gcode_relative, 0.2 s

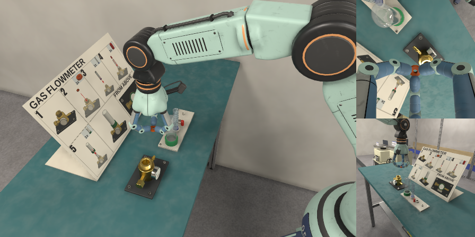R 494 -218 161, 0 0 -100, 7 100 0, 14, tips 0 -16 132, 13 7 132, -13 6 132. Camera 431 303 704, -1 -72 -69, -100 1 0

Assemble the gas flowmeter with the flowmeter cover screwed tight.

G91 G1 X10.6 Y20.5 Z-9.5 A0.3 B-0.1 C5.3 S0.0
